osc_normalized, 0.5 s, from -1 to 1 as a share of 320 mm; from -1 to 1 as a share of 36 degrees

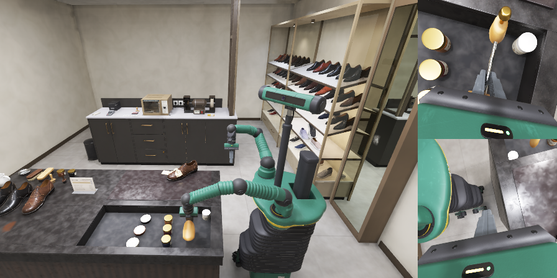R 345 -226 1183, 0 34 -94, 100 0 0, 0. L 639 188 970, -1 -30 -95, -100 0 1, 13. Base. Camera 494 1193 2045, 2 -90 -43, -100 -2 0

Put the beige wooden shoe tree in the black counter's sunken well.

[0.000, 0.000, 0.000, 0.000, 0.000, 0.000, 1.00, -0.004, 0.004, -0.042, 0.000, 0.000, 0.000, 1.00, 0.000, 0.000, 0.000]
